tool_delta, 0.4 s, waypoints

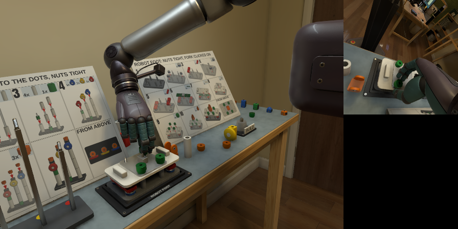R -84 250 524, -1 100 1, 40 1 -92, 28, tips 15 25 125, 23 68 125, 6 66 125, -10 40 66, -22 40 59. Base. Camera 329, -2 31 95, 100 6 0

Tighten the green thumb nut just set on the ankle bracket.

R500501503499501479502t500500500i500499500m500503501r500500500l500500499 B500500500
